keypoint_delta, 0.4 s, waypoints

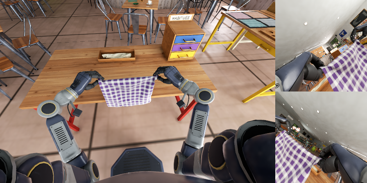R 102 399 386, -57 61 55, -40 -79 46, 0, tips 17 48 121, 22 57 125, 4 53 124, -13 51 122, -28 53 109. L -195 400 360, 46 61 65, -31 79 -53, 0, tips 16 -50 120, 24 -57 126, 5 -53 124, -13 -50 122, -27 -52 110. Base. Head -6 54. Camera 661, 0 81 58, 100 0 0

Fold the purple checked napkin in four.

R501500496499498500499497500t501518490i497486494m501495497r500500500l500500500 L500499496t502483490i496517493m500505498r500499500l500500500 B533500500
